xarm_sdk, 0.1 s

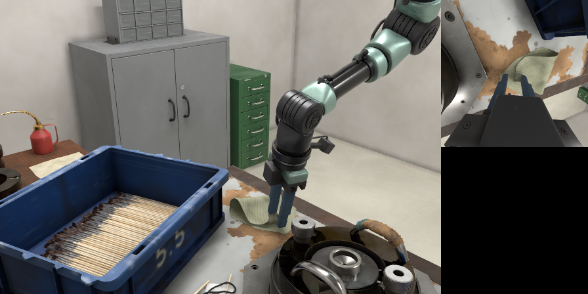R 287 -37 810, 11 -22 -97, 44 -86 25, 29. Camera 324 716 1276, 9 -92 -39, -100 -9 -2
arm.set_servo_cartesian([287.2, -36.6, 810.0, 165.7, 0.2, 27.2])
arm.set_gripper_position(305)

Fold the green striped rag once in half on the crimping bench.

arm.set_servo_cartesian([287.0, -37.6, 810.2, 166.1, 0.0, 27.2])
arm.set_gripper_position(350)
